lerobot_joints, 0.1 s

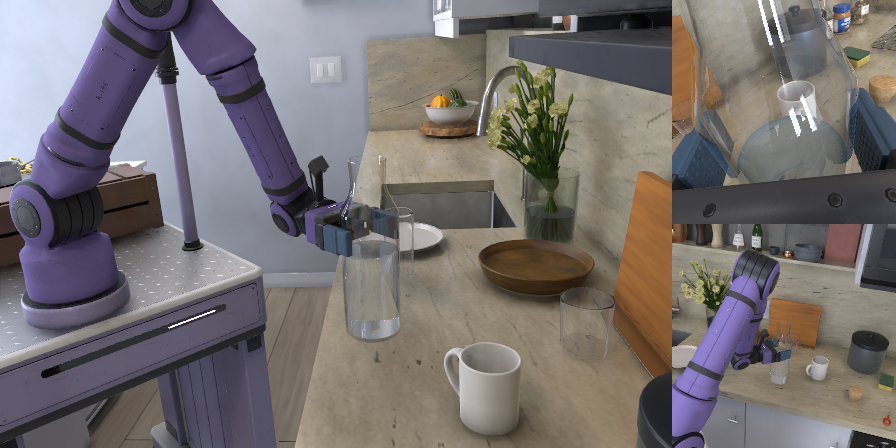R joints -23 37 27 131 43 -90 158, 724 249 214, 100 0 -1, 0 -100 0, 89. Camera 1348 -311 511, -74 59 -31, 64 77 -6
{"j1.pos": -23.2, "j2.pos": 36.7, "j3.pos": 27.0, "j4.pos": 131.4, "j5.pos": 43.4, "j6.pos": -89.7, "j7.pos": 158.3, "grip.pos": 95}

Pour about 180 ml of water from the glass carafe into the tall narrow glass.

{"j1.pos": -23.3, "j2.pos": 36.5, "j3.pos": 27.1, "j4.pos": 131.4, "j5.pos": 43.4, "j6.pos": -89.9, "j7.pos": 158.3, "grip.pos": 80}
